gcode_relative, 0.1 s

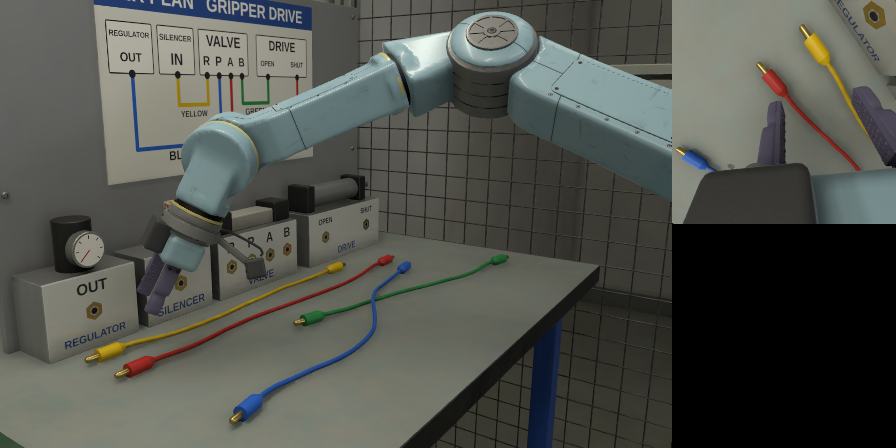R 718 251 80, 27 38 -88, 87 -49 6, 55. Base. Camera 140 681 324, 58 -79 -21, -81 -59 0

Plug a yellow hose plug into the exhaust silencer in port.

G91 G1 X5.6 Y5.0 Z-8.2 A0.3 B0.5 C0.1 S50.2
